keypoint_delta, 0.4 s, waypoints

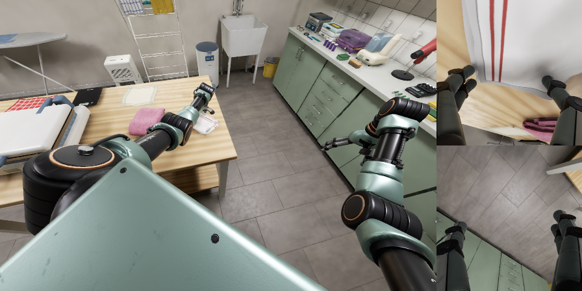R 519 519 313, 0 100 0, -85 0 53, 126, tips 0 -75 146, 12 74 147, -12 74 147. L -126 659 690, -27 93 24, -51 7 -86, 102, tips 0 59 146, 12 -59 147, -12 -59 147. Camera 681, 0 82 57, 100 0 0

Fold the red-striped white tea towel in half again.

R500500500 L497492502508501504503503490t500495500i500507500m500508500
